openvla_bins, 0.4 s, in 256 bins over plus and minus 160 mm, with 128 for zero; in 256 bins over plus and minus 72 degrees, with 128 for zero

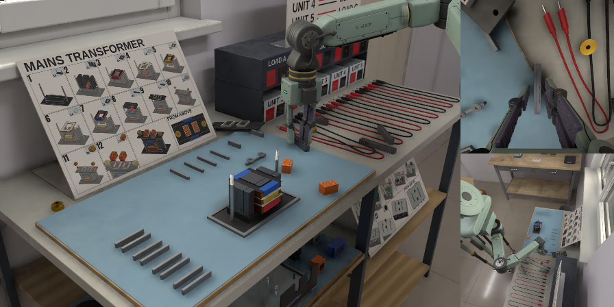R 170 -44 1171, 0 90 44, 93 -16 32, 27. Base. Camera 512, 0 -90 -44

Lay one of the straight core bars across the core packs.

128 128 128 128 128 128 0 128 128 128
